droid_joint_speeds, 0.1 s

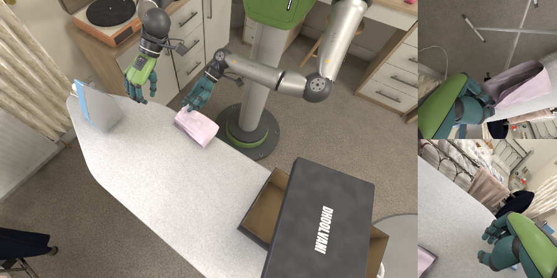R joints 55 37 -47 105 31 -88 51, 621 -194 1028, 10 -2 -99, 99 -11 10, 21, tips 15 29 124, 21 65 125, 4 64 125, -13 65 122, -28 67 110. L joints 57 10 -93 100 2 -78 -80, 538 -95 918, 99 -11 0, 2 22 98, 0, tips 14 -39 125, 22 -50 126, 4 -49 125, -13 -47 122, -27 -49 109. Camera 900 217 1588, -39 -25 -89, -51 86 -2

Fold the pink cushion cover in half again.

[-0.04, -0.37, -0.20, -0.06, -0.15, -0.20, 0.24, 0.86, 0.001, 0.019, 0.000, 0.000, -0.020, 0.001, 0.000, -0.021, 0.001, 0.000, -0.013, 0.000, 0.000, 0.000, 0.000, 0.04, -0.16, -0.12, -0.21, 0.12, -0.20, -0.24, 0.99, 0.000, 0.000, 0.000, 0.000, 0.000, 0.000, 0.000, 0.000, 0.000, 0.000, 0.000, 0.000, 0.000, 0.000, 0.000]
